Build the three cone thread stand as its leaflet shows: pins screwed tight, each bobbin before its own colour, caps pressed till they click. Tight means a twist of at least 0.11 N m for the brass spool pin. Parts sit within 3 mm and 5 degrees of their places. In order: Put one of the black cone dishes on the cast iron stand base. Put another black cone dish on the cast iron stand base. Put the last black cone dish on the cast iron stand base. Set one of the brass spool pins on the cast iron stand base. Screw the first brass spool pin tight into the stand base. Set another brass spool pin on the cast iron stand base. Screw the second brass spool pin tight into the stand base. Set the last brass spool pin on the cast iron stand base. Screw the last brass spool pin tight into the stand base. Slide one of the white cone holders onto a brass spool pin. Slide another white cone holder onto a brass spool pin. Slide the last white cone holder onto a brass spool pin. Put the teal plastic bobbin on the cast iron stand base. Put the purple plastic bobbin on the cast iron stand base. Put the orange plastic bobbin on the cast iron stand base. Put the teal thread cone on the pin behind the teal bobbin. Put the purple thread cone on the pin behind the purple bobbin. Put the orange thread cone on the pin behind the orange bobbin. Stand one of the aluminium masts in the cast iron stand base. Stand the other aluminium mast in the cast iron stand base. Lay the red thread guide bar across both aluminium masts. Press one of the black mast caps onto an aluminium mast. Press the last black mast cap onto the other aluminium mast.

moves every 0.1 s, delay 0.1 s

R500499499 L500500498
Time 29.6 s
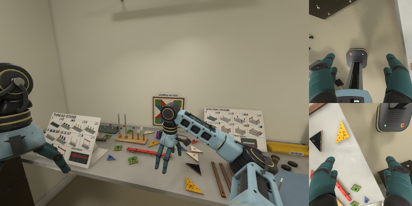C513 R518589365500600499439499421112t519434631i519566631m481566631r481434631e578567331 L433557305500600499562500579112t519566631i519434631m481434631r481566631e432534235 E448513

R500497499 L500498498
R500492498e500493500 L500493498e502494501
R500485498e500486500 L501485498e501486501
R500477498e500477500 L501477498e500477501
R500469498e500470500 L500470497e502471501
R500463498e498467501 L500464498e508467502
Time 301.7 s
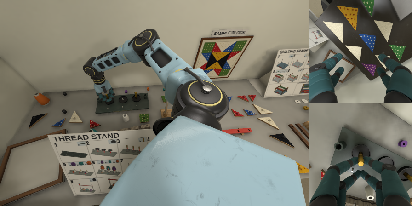C552 R431639369500600501587499550007t518490630i519512630m481505630r481496630e499552351 L385578202500600501446501416081t518548631i519452631m481451631r481548631e425536137 E436552

R498499498500526500500
R498499498500525500500
R498499498500523500500
R499499499500519500500
R499499499500515500500
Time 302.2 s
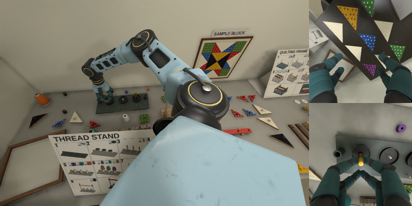C552 R430639369501600500598499520007t518490630i519512630m481505630r481496630e497552350 L385579202500600501446501416081t518548631i519452631m481451631r481548631e425536137 E436552

hold
hold
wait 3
Rt500512494i500480490m500481489r500520488
Rt500499500i500499500m500499500r500499500
Rt500498500i500502500m500502500r500498500
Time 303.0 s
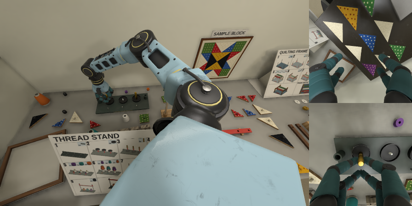C552 R430639369501600500599499512009t518488630i519513630m481506630r481495631e496552350 L385579202500600501446501416081t518548631i519452631m481451631r481548631e425536137 E436552

Rt500497500i500504500m500504500r500496500
R501499499t500493500i500508500m500511500r500488500
Rt500491500i500509500m500511500
Rt501496500i500504500r500491500
Ri500499500m500505500r500495500
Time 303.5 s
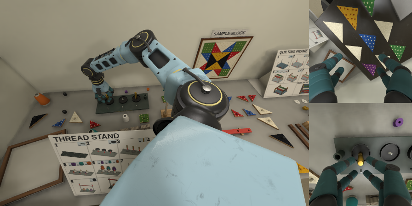C552 R430639368501600500599499512026t518479630i519522631m481517631r481483631e496552350 L384579202500600501446501416081t518548631i519452631m481451631r481548631e424536137 E436552

Rt500499500i500500501m500505500r500495500
Ri500501500
Rt500498501
Ri500501500
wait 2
R502499500500492501500
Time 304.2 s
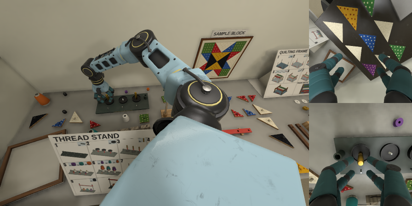C552 R430639368501600500599499512028t519478631i519522631m481522631r481478631e496552350 L384579202500600501446501416081t518548631i519452631m481451631r481548631e424536137 E436552

R504499500500483501500
R506499501500470500500
R508499502500459500500e504500502
R508499504500452500500e504499501
R508499505500449500500
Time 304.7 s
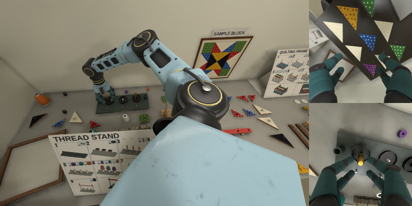C552 R431639369500600501587499549028t519478631i519522631m481522631r481478631e498552351 L384579202500600501446501416081t518548631i519452631m481451631r481548631e424536137 E436552

R508499505500448500500
R507500506500447500500
R506500506500447500500
R504500507500447500500
R503499508500447500500e499502499
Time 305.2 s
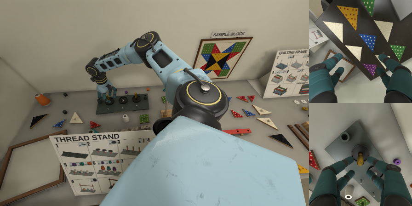C552 R433640372500600501535499594028t519478631i519522631m481522631r481478631e500554352 L384580202500600501446501416081t518548631i519452631m481451631r481548631e424536137 E436552

R502499508500447500500e498503499
R501499507500447500500e497502498
R500499507500447501500e496503499
R498498507500447501500
R497499507500446500500
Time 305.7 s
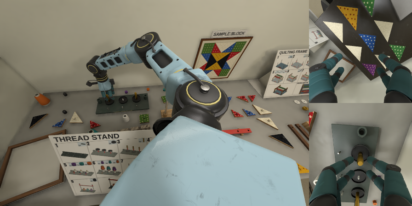C552 R432639375499600500465499594028t519478631i519522631m481522631r481478631e500554352 L384579202500600501446501416081t518548631i519452631m481451631r481548631e424536137 E436552

R496498507501446500500
R495499507501447500500
R495499505500447500500
R493499503500447500500e488504494
R493499502500447500500e487503493
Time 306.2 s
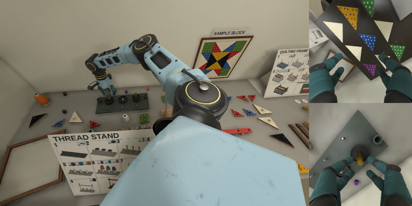C552 R429638377499600500412499548028t519478631i519522631m481522631r481478631e497556350 L384578202500600501446501416081t518548631i519452631m481451631r481548631e424536137 E436552

R493499501500447500500
R493499500500447500500
R493500500500447500500
R493500498501447500500
R493499498501447500500
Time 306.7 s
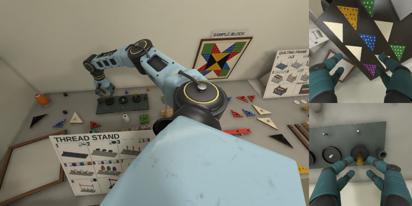C552 R426640377499600499402499479028t519478631i519522631m481522631r481478631e493559348 L384580202500600501446501416081t518548631i519452631m481451631r481548631e424536137 E436552

R494499496501446500500
R494499495500446500500e492501495
R495499494500447500500
R496498494500447500500
R497498492500447500500
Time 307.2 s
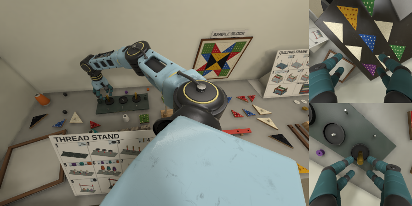C552 R424639375500600499440500420028t519478631i519522631m481522631r481478631e491559347 L384579202500600501446501416081t518548631i519452631m481451631r481548631e425536137 E436552

R498499491500447500500
R499499491500447500500
R500500491500447500500e500499500
R501499491500447500500e501498501
R501499491500447500500e501497501
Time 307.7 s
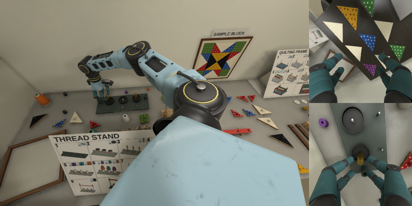C552 R424639372501600500507500400028t519478631i519522631m481522631r481478631e492559347 L384579202500600501446501416081t518548631i519452631m481451631r481548631e424536137 E436552

R503499491500447500500e503499502
R504499491500447500500e505499502
R506499492500450500500e506499503
R506499494500454500500e505499503
R506499495500462500500
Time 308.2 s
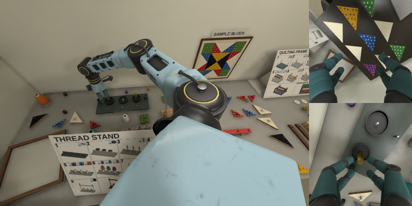C552 R426639369501600500569500428028t519478631i519522631m481522631r481478631e494558349 L384579202500600501446501416081t518548631i519452631m481451631r481548631e424536137 E436552

R504499496500471500500
R503500497500482500500
hold
R502500499500496500500
hold
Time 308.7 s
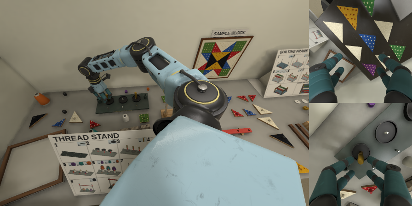C552 R426638368501600500585500448028t519478631i519522631m481522631r481478631e496557349 L384578202500600501446501416081t518548631i519452631m481451631r481548631e424536137 E436552

hold
hold
Rt500506500i500495500m500496500r500505500
R502499500
Rt500506500i500495500m500496500r500505500
Rt500506500i500495500m500496500r500505500
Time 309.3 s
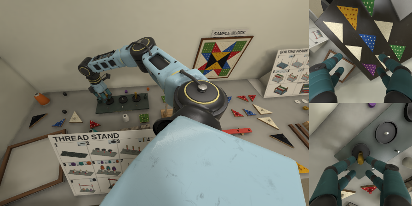C552 R427638369501600500586500449018t519484631i519518631m481519631r481482631e496557350 L384578202500600501446501416081t518548631i519452631m481451631r481548631e424536137 E436552

Rt500506500i500495500m500496500r500505500
Rt500506500i500495500m500496500r500505500
Rt500500499i500495500m500496500r500505500
Rt500500499i500500499m500496500r500505500
Ri500500499m500496500r500505500
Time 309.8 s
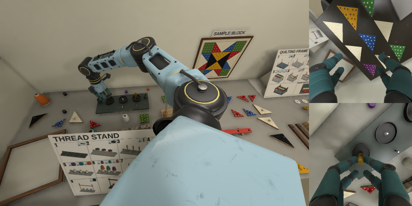C552 R427638369501600501586500449012t519486632i519514632m481513631r481489631e496557350 L384578202500600501446501416081t518548631i519452631m481451631r481548631e424536137 E436552

Rm500496501r500505500
R501499499500501500500m500496501r500505500
R501500500500504500500m500495500
R500500500500508500500m500494500
R499500501500515500500t500511495i500486494m500485492r500514492
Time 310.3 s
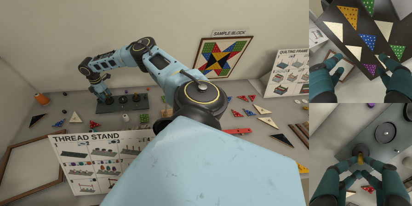C552 R427638369501600500584499446012t519486631i519515631m481508632r481494632e496557349 L384578202500600501446501416081t518548631i519452631m481451631r481548631e425536137 E436552

R499500501500520500500t500520490i500472485m500473482r500528482
R499500502500524500500t500526485i500463476m500465472r500536471
R499500502500526501500i500465476
R499499503500526501500
R499499503500526500500i500466477
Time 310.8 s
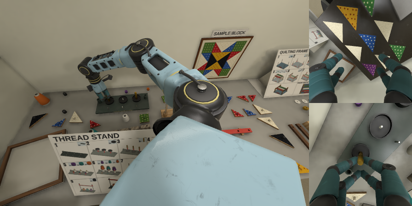C552 R426639369501600500564500423007t519489630i519512630m481505630r481496630e495558349 L385578202500600501446501416081t518548631i519452631m481451631r481548631e425536137 E436552

R499499503500526500500e493499496
R499499503500527500500
R500499503500527500500
R500499503500526500500
R500499503500526500500
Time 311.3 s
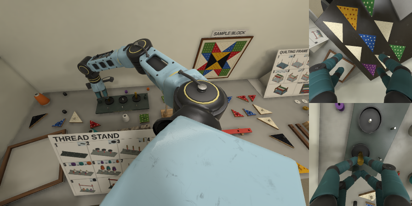C552 R425639371501600499534499406007t518489630i519512630m481505630r481496630e493558348 L385578202500600501446501416081t518548631i519452631m481451631r481548631e425536137 E436552

R500499503500526500500
R501499504500526500500
R501499504500526500500
R502499504500526500500
R502499503501527500500
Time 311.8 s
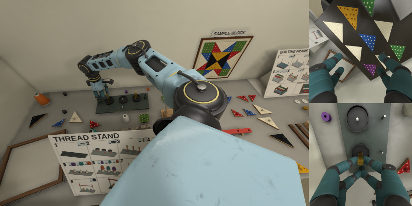C552 R424639372501600499499499400007t518489630i519512630m481505630r481496630e492559347 L385578202500600501446501416081t518548631i519452631m481451631r481548631e425536137 E436552

R502499503501527501500
R502499504501527500500e496498497
R503499504500526500500
R503499504500526500500
R503499503500526500500
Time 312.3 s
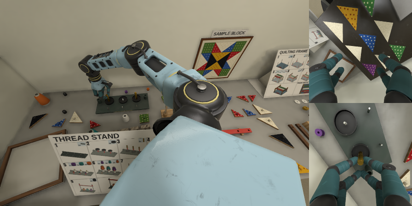C552 R424639374500600499464499407007t518489630i519512630m481505630r481496630e491559347 L385579202500600501446501416081t518548631i519452631m481451631r481548631e425536137 E436552

R503499503500526500500
R504499503500526500500
R504499503500526500500
R504499503500526500500
R504499503500526500500
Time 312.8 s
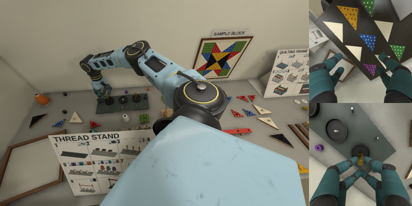C552 R425639375500600499434499425007t519489630i519512630m481505630r481496630e492559347 L385579202500600501446501416081t518548631i519452631m481451631r481548631e425536137 E436552

R504499502500526500500
R505499502500526501500
R505499501500526501500e501496502
R505499501500526500500
R505499501500526500500
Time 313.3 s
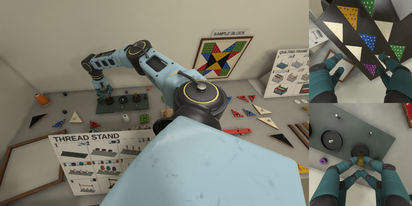C552 R426639376499600499412499452007t519489630i519512630m481505630r481496630e493558348 L384579202500600501446501416081t518548631i519452631m481451631r481548631e424536137 E436552

R505499500500526500500
R505499500500526500500
R505499500500526500500
R505499500500527500500
R506499499500527500500
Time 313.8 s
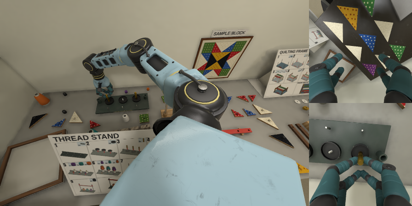C552 R427639377499600499401499485007t519489630i519512630m481505630r481496630e494557349 L384578202500600501446501416081t518548631i519452631m481451631r481548631e424536137 E436552

R506499499500527500500t500524487i500465476
R505499499500526500500
R505499498500526500500
R505499498500526500500
R505499498500526500500e502496500
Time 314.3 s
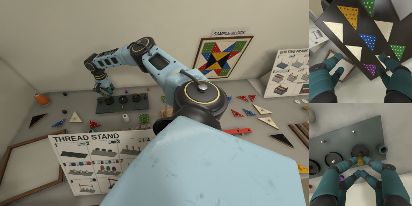C552 R429639377499600500402499521007t518489630i519512630m481505630r481496630e496557350 L384578202500600501446501416081t518548631i519452631m481451631r481548631e424536137 E436552

R505499498500526500500
R505499498500526500500
R505499497500526500500
R505499497500526500500
R505499497500526500500
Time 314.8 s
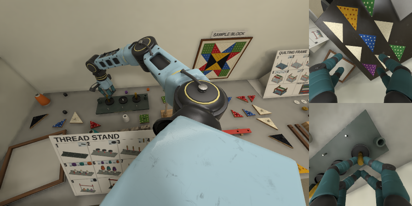C552 R430640377499600500415499553007t518489630i519512630m481505630r481496630e498557350 L384580202500600501446501416081t518548631i519452631m481451631r481548631e424536137 E436552

R504499497500526500500
R504499497500526500500
R503499496500527500500
R503499496500527500500e501496500
R503499496500526500500e500495500
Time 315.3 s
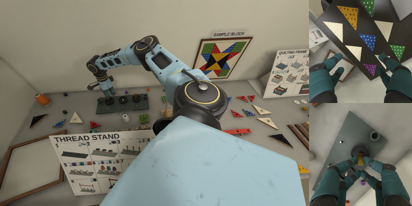C552 R431640376499600501439499580007t518489630i519512630m481505630r481496630e499556351 L384580202500600501446501416081t518548631i519452631m481451631r481548631e424536137 E436552

R503499496500526500500
R503499496500526500500
R503499496500526500500
R502499496500526501500
R502499496500526501500
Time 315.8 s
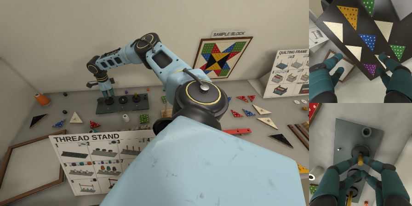C552 R432640375500600501470499595007t518489630i519512630m481505630r481496630e500555352 L384579202500600501446501416081t518548631i519452631m481451631r481548631e424536137 E436552

R502499495500527500500
R501499495500525500500
R501499497500519500500
R501499498
hold
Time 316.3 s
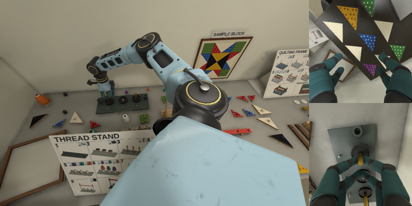C552 R433640374500600501499499600007t518489630i519512630m481505630r481496630e501554352 L384579202500600501446501416081t518548631i519452631m481451631r481548631e424536137 E436552

hold
hold
hold
R501499498500508500500
R500499497500516500500
R500499496500522500500e496497499
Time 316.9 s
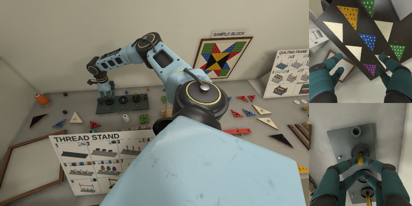C552 R433640373500600501506499600007t518489630i519512630m481505630r481496630e501554352 L384579202500600501446501416081t518548631i519452631m481451631r481548631e424536137 E436552

R500499496500525500500
R499498496500526500500i499465475
R499498496500526500500
R499498496500526501500
R499498496500527501500
